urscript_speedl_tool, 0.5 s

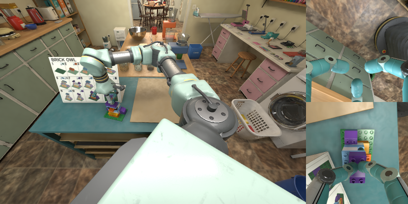R -229 440 376, 0 100 0, -69 0 -72, 68, tips 0 -6 148, 8 5 147, -95 55 129. L -521 340 -223, 0 100 0, 41 0 91, 27, tips 0 22 133, 18 -11 133, -18 -10 133. Base. Head -54 50. Camera 1433, 0 77 64, 100 0 0

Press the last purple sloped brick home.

speedl(in_tool([-0.014, 0.009, -0.056, 0.00, 0.00, 0.00]), a=5) # right
rq_move(133) # right
set_thumb([0.000, -0.007, -0.001]) # right
set_index([-0.002, 0.000, -0.001]) # right
set_middle([0.000, 0.000, 0.000]) # right
speedl(in_tool([0.000, 0.000, 0.000, 0.00, 0.00, 0.00]), a=5) # left
rq_move(207) # left
set_thumb([0.000, 0.000, 0.000]) # left
set_index([0.000, 0.000, 0.000]) # left
set_middle([0.000, 0.000, 0.000]) # left
set_base([0.000, 0.000, 0.000])
set_head([0.00, 0.00])
